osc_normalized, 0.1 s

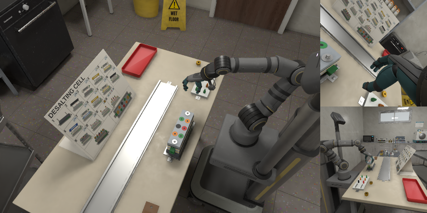R 359 -1 137, -1 2 -100, 100 -2 -1, 42, tips 13 12 105, 20 67 105, 5 67 105. Base. Camera 189 754 1033, 24 -54 -80, -92 -40 0

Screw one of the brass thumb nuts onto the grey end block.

[0.025, -0.147, 0.001, -0.001, 0.001, -0.011, -0.04, 0.000, 0.000, 0.000, 0.000, 0.000, 0.000, 0.000, 0.000, 0.000, 0.000, 0.000, 0.000]
